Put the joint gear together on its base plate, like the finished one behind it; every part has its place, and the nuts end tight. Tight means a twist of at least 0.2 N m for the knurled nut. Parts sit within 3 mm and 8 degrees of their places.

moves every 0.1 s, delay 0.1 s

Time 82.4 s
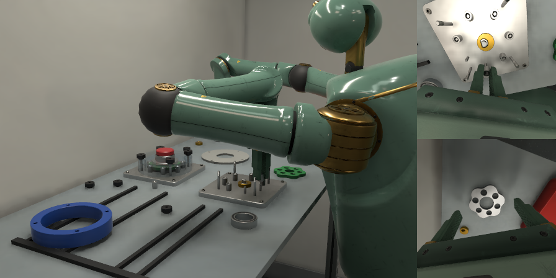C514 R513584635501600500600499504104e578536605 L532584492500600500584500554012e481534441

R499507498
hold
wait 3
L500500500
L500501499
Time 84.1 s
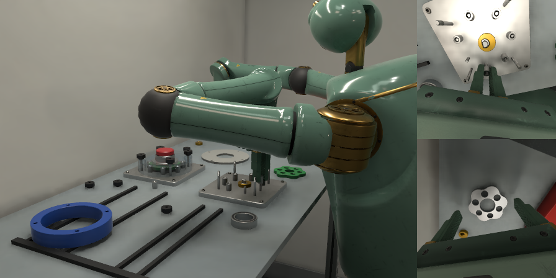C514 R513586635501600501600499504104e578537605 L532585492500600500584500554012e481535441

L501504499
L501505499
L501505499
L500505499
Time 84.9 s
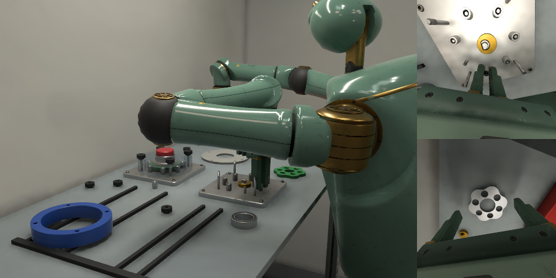C514 R513586635501600501600499504104e578537605 L532590492500600500584500554012e481538441

L500501499
hold
hold
L501500499500500500516
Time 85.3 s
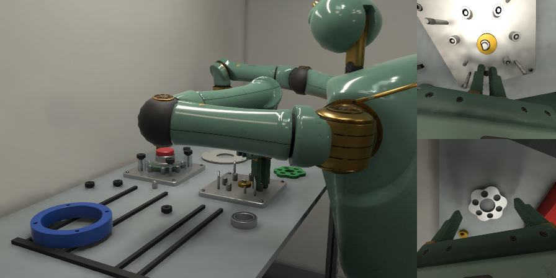C514 R513586635501600501600499504104e578537605 L532590491500600500584500554012e481539441

hold
hold
L500499500
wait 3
L501493500
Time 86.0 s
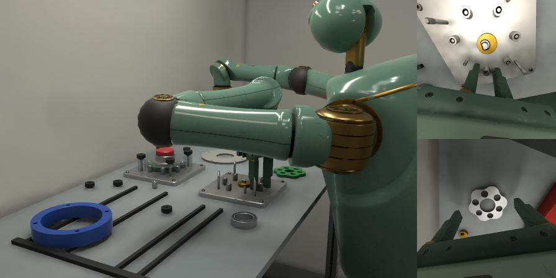C514 R513586635501600501600499504104e578537605 L532590491500600500584500554028e481539441

L501486500
L500477500
L497471500e502479495
L488470502500498500500
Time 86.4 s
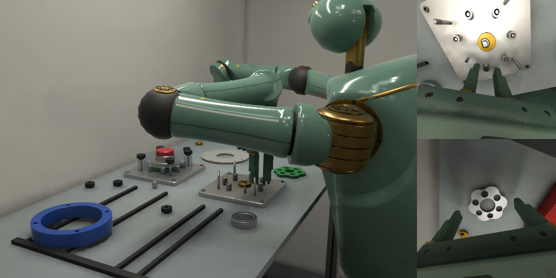C514 R513586635501600501600499504104e578537605 L532583492500600500584500554028e481531440

L477473504500495500500
L465485506500493500500
L457496509500491500500e497508483
L453501509500491500500
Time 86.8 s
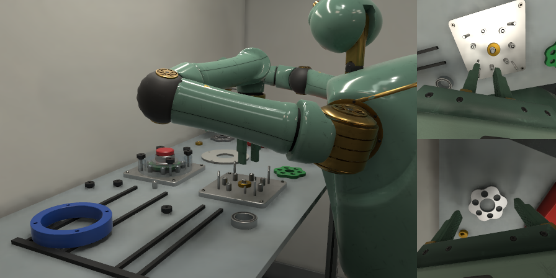C514 R513586635501600501600499504104e578537605 L520574494500600500579500561028e481529432

L452501509500491501500
L453501509500491501500
L452500510500490501500e498508498
L452500510500490501500
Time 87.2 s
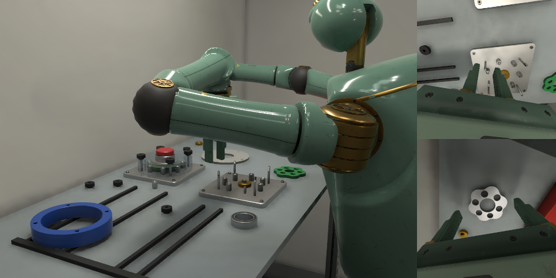C514 R513586635501600501600499504104e578537605 L500574498500600500570500571028e480532429

L453500509500491501500
L453500509500491501500
L455501508500491501500
L459509507500492501500
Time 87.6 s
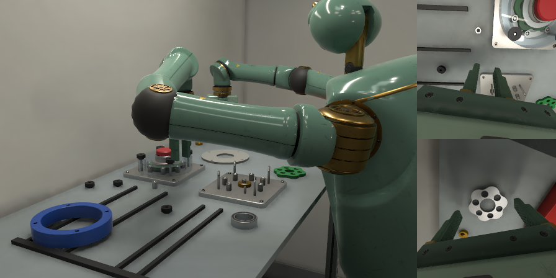C514 R513586635500600501600499504104e578537605 L479574502501600500560500580028e480533431

L467518506500493501500e499518508
L481526503
L493530501
L499528500
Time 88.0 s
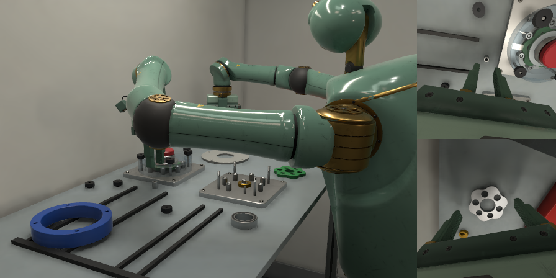C514 R513586635501600501600499504104e578537605 L467582503501600500553500585028e480541434

L500522500
L501516499
L501512499
hold
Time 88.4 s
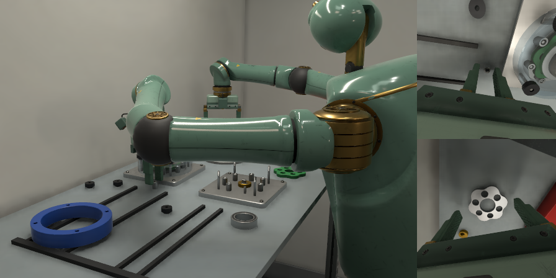C514 R513586635501600501600499504104e578537605 L467591503500600500553500585028e479547433

L500502500
hold
L501499500501499500472
hold
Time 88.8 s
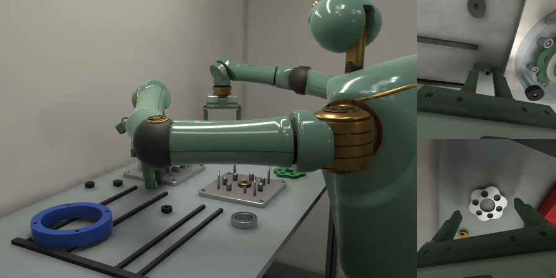C514 R513586635501600501600499504104e578537605 L467593503500600500553500585014e479547433

L501499500500500500500
hold
hold
L500499499
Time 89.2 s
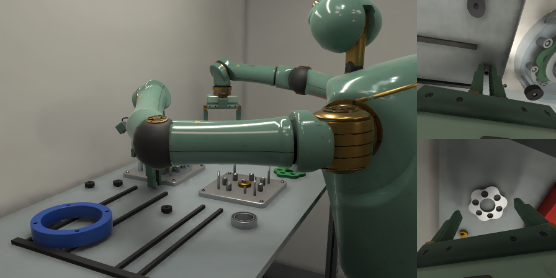C514 R513586635501600501600499504104e578537605 L467593503500600500553500585012e479547433

hold
hold
hold
L501493500
L501485500
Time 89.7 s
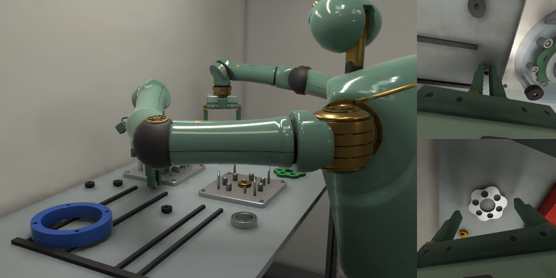C514 R513586635501600501600499504104e578537605 L467592503500600500553500585012e479546433

L501477499
L502471498
L505464498
L509462498500501500500e502476500
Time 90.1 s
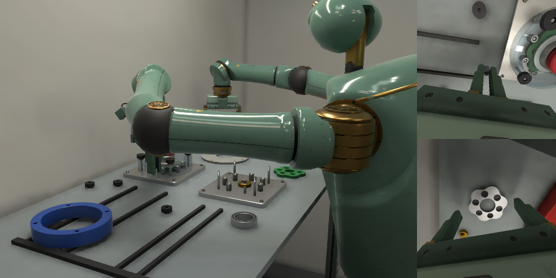C514 R513586635501600501600499504104e578537605 L468580503500600500553500585012e480538433

L523472494500504500500
L536486489500507500500
L543495487499508500500
L545499487499508499500e500497490
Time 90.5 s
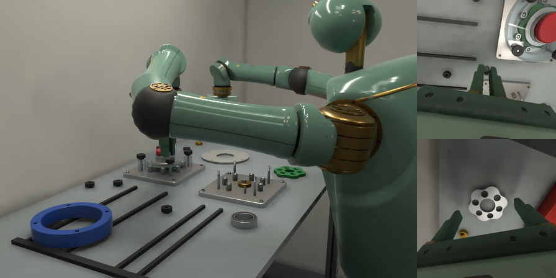C514 R513586635501600501600499504104e578537605 L481572499499600501560500580012e480532429

L544501487499508499500
L544502487500508499500
L546501487500508499500
L546501486500508499500
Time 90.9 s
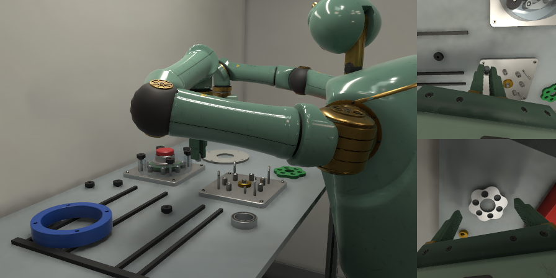C514 R513586635501600501600499504104e578537605 L500572494499600500569500572012e481530426

L545502487500508499500e501496503
L543502488500508499500
L539506488499507499500
L533511489499506499500e500504508
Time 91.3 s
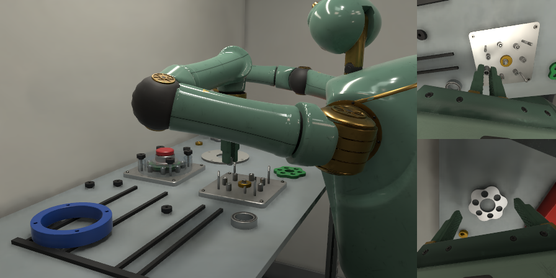C514 R513586635501600501600499504104e578538605 L517574489499600500577501564012e481528428

L520518493500504499500
L507522497
L501521499
L500514500
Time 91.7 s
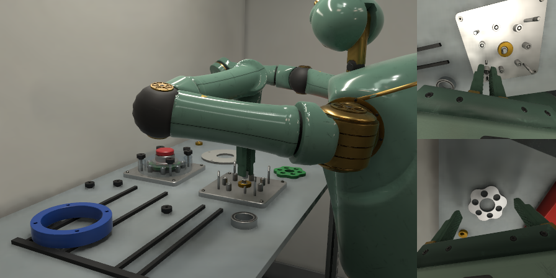C514 R513586635501600500600499504104e578537605 L522582487500600500579500561012e480534429

L501506500
hold
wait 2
L501500499
L501501499
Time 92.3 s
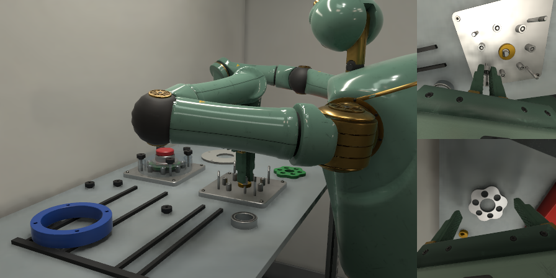C514 R513586635501600501600499504104e578537605 L522584487500600500579500561012e480535429

L500502499
L500503499
L501504499
L501505500
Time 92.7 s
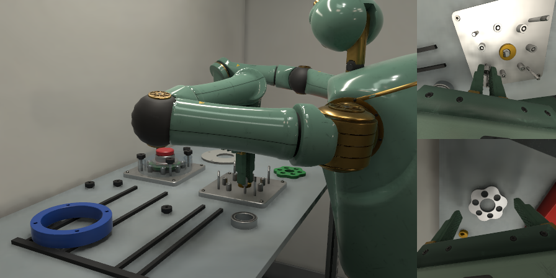C514 R513586635501600501600499504104e578537605 L522585487500600500579500561012e480536429

L500505500
L500505499
L500505499
L500504500e499507502
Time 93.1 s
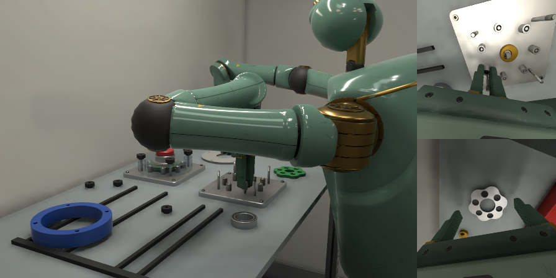C514 R513586635501600501600499504104e578537605 L522588487500600500579500561012e480538429

L500504500
L501503500
L501502499
hold
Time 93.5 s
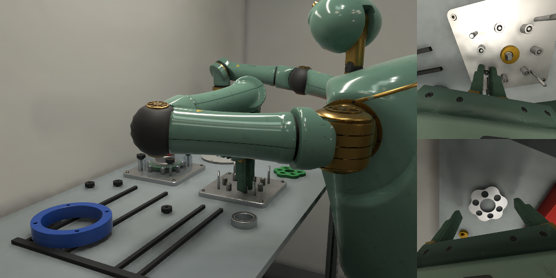C514 R513586635501600501600499504104e578537605 L522589487500600500579500561012e479540429

hold
L500500500500500500515
hold
hold
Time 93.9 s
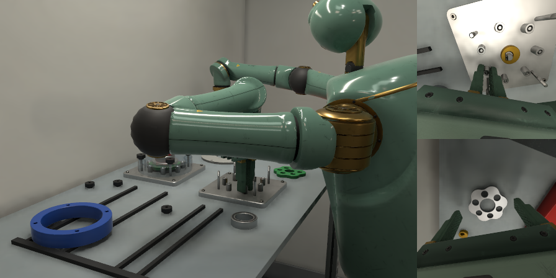C514 R513586635501600501600499504104e578537605 L522590487500600500579500561027e479541429

hold
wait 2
L501494499
L502487499
L501478500
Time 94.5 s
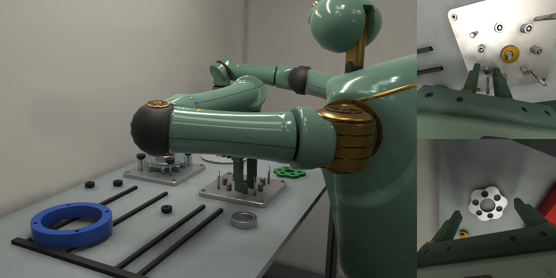C514 R513586635501600501600499504104e578537605 L523587487500600501579500561027e480538429

L499472500
L495466497e504475493
L490464493500499500500
L479475485500497500500
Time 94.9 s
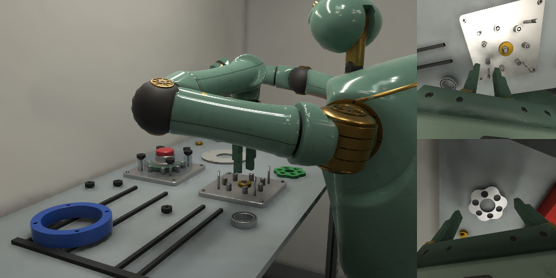C514 R513586635501600501600499504104e578537605 L520574486500600501579500562027e481528426

L468486477499495500500
L463494474499494500500e504507459
L463496475500495500500
L463497476500495500500
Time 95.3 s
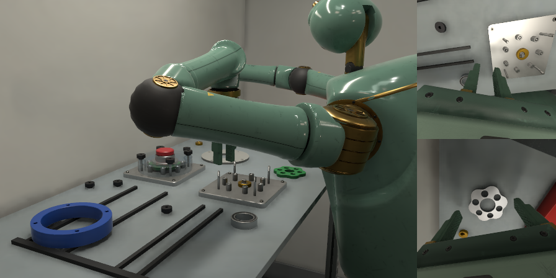C514 R513586635501600501600499504104e578537605 L506569476500600501574499567027e483529408

L464496476499495501500
L463495476499494501500
L462495475499494501500
L462495475499495501500
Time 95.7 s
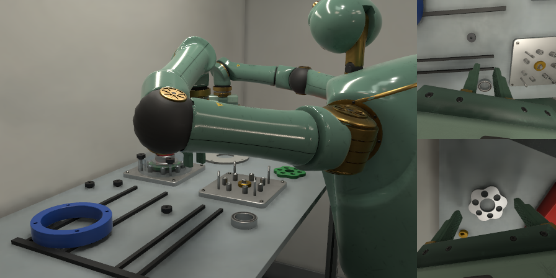C514 R513586635501600501600499504104e578537605 L490567466500600501568499573027e487531396

L461494475500495501500
L461495475500495501500
R501500500 L461497475499495501500
R501503501 L462497476499494500500
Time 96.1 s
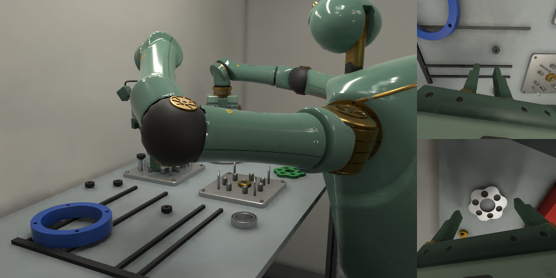C514 R513586635501600501600499504104e578537605 L473565455500600501563499578027e491533388

R502506501 L463497476499494500500
R502509501 L465496476499495501500
R502512501 L467495478500496502500
R502512500 L472496482500496501500
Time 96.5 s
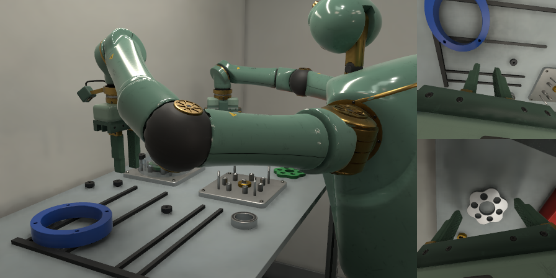C514 R513590635501600501600499504104e579540606 L459564445500600501557499582027e492533386

R502511500 L477497485499496501500
R501508500 L482498489
R501505500 L488498492500499501500
L494499496500499500500
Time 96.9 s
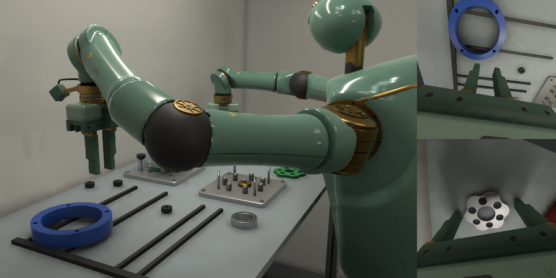C514 R514594635501600501600499504104e580542606 L451563440500600500554500584027e492533387

R501501500
hold
R501501500500500500460
R501501500500500500460
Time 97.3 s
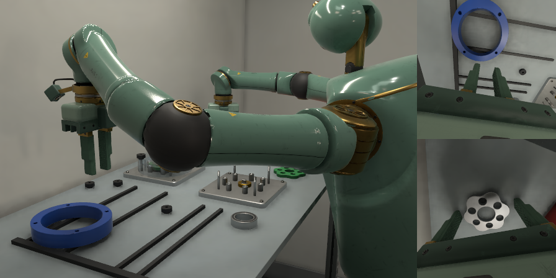C514 R514594635500600501600500504100e580542606 L450563440500600500553500585027e492533387

R500501500500500500460
R500501500500500500490
R500501500500500500490
R501501500500500500490
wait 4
R501495500
R501489500
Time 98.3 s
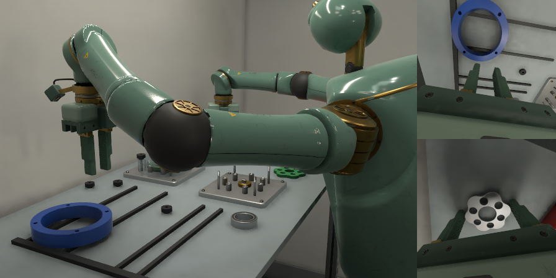C514 R514594635500600501600500504088e580541606 L450563440500600500553500585027e492533387

R500480500
R500472499
R500465498
R500462495
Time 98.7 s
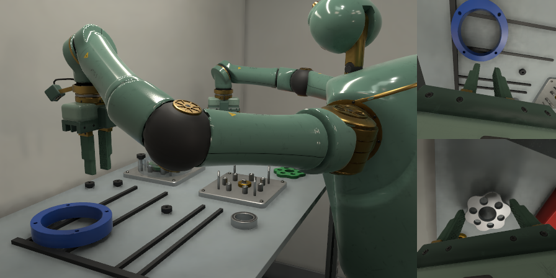C514 R514585635500600501600500504088e579536606 L450563440500600500553500585027e492533387

R501470483500502500500
R503481470500503500500
R504491464500504500500
R504495461499504500500e512504505
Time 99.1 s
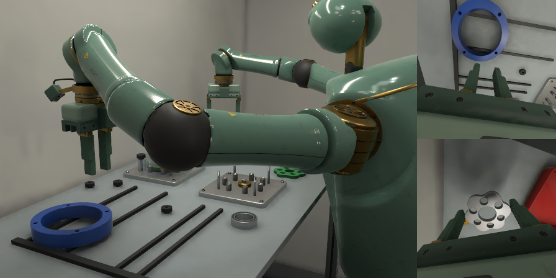C514 R514575627500600501600500501088e584531607 L450563440500600500553500585027e492533387

R504498460499504500500
R504499459499505500500
R503500459499505499500
R503500460499504499500
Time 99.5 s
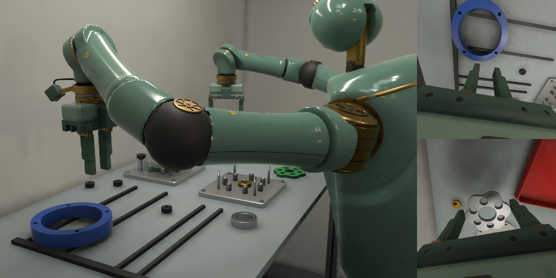C514 R516574610500600501600500494088e587533608 L450563440500600500553500585027e492533387

R504499460499504500500
R505499460500505500500
R504499460500505500500
R503500459499504500500
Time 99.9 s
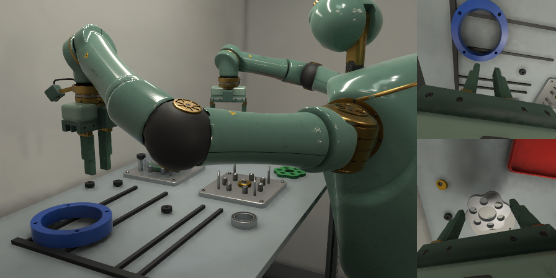C514 R517574593501600502599500487088e586535608 L450563440500600500553500585027e492533387

R503500458499504500500
R504499457499504500500
R504499457500505500500
R503499458500505500500
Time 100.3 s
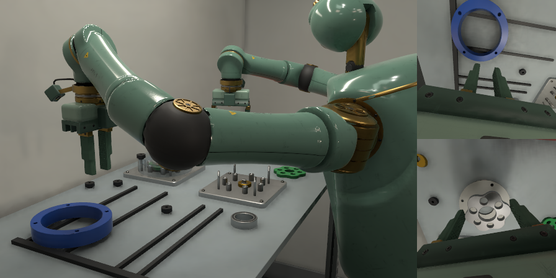C514 R519575575500600501598500481088e581536606 L450563440500600500553500585027e492533387

R502498460499504500500e481508492
R503498460499504500500
R503499460499504500500
R503498460500504500500
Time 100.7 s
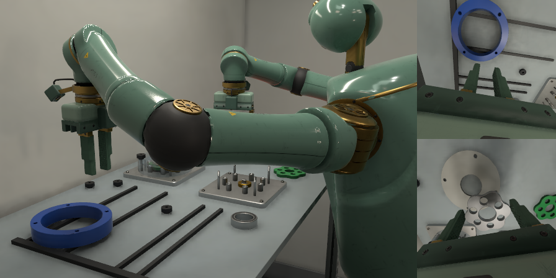C514 R520575558501600501597500474088e572539602 L450563440500600500553500585027e492533387

R504499461500504500500
R503500461500504500500
R503500461499505500500
R504499461499505500500
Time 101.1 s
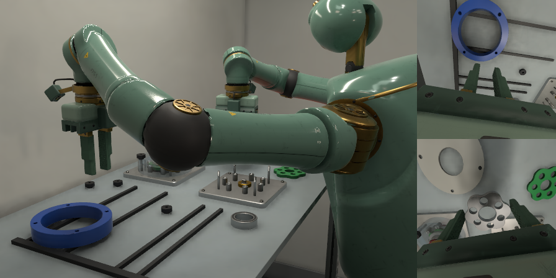C514 R521575541501600501595500468088e562540595 L450563440500600500553500585027e492533387

R504498461500504500500
R504499459500504500500
R504499459500504501500e476508473
R504499460499504501500
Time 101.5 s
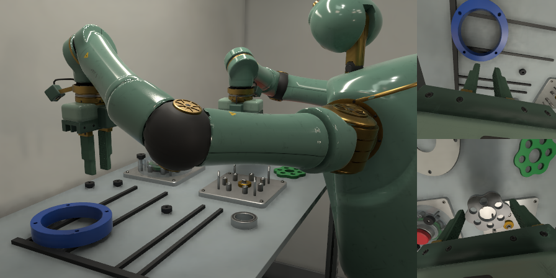C514 R522575524501600501592500462088e552542584 L450563440500600500553500585027e492533387

R504499460499504500500e479499472
R504501461500504500500
R503505465500504500500
R502511472499503500500
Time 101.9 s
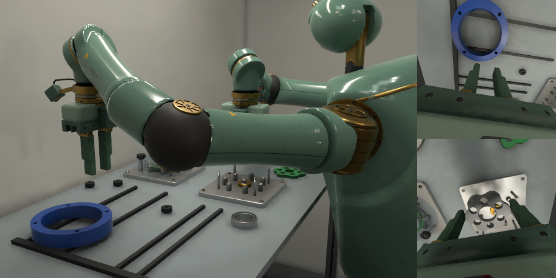C514 R524575507501600501590500456088e544542572 L450563440500600500553500585027e492533387

R501516484499502500500
R500519495
R500516499
R501511500
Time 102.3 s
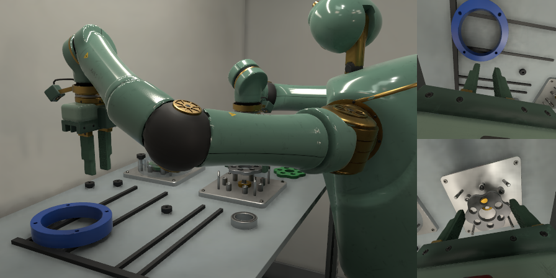C514 R524583502501600500589499454088e542548569 L450563440500600500553500585027e492533387

R501504500
hold
hold
R500500500
hold
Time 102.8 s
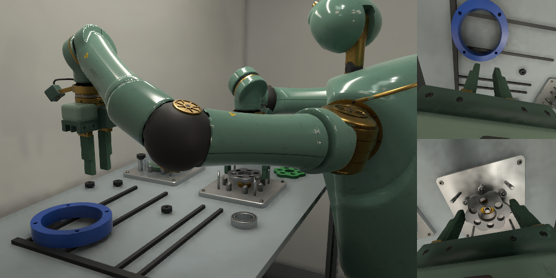C514 R524585502501600500589499454088e542549569 L450563440500600500553500585027e492533387

R501501500
R501501501
R500501501
R500500500
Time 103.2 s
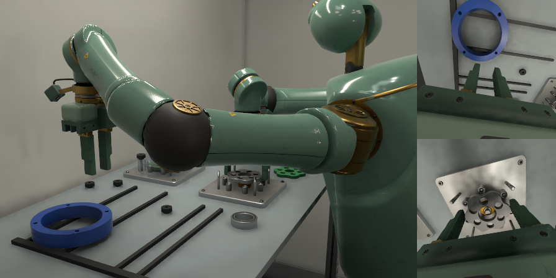C514 R524586502501600500589499454088e543549570 L450563440500600500553500585027e492533387

R501499499
hold
hold
hold
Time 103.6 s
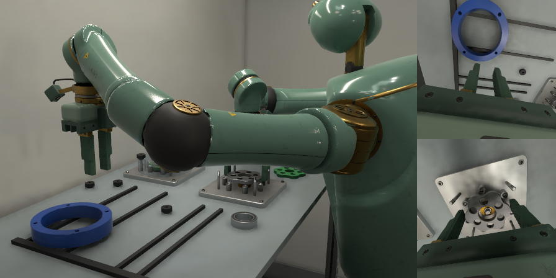C514 R524586502501600500589499454088e543550569 L450563440500600500553500585027e492533387

R501499500
R501500500
R501501500
R501501500
R501501500
R500502500
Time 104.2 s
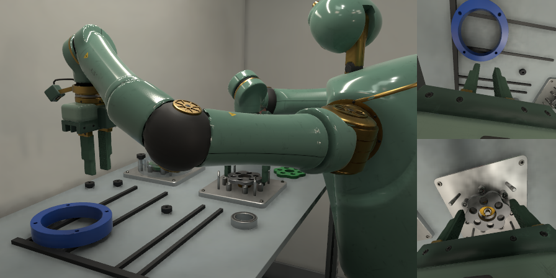C514 R524587502501600500589499454088e543550570 L450563440500600500553500585027e492533387

hold
R501501500
hold
R500500500
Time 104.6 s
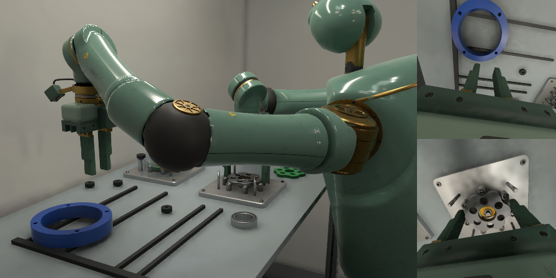C514 R524588502501600500589499454088e543551570 L450563440500600500553500585027e492533387

hold
hold
R501499499
hold
hold
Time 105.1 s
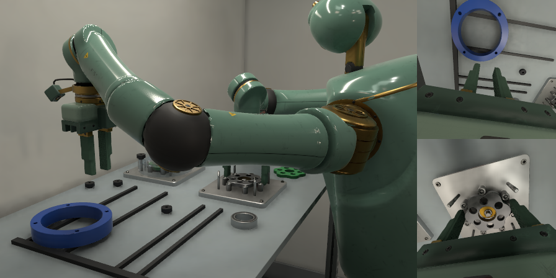C514 R524589502501600500589499454088e543551570 L450563440500600500553500585027e492533387

hold
hold
R502499500
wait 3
R500499499
hold
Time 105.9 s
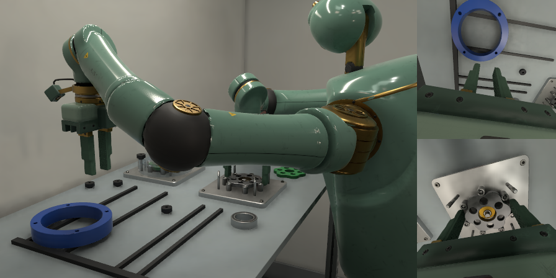C514 R524589502501600500589499454088e543551570 L450563440500600500553500585027e492533387

hold
R501500500
R501502500
R501502500
R501502499
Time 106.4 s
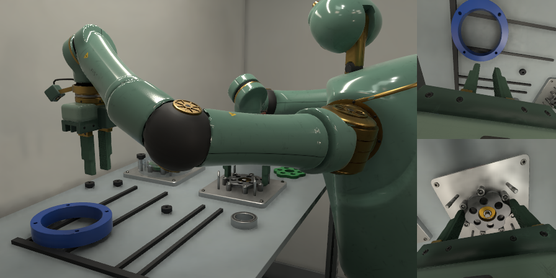C514 R524590502501600500589499454088e543552570 L450563440500600500553500585027e492533387

R501502500
R501502500
R501501500
R501500499
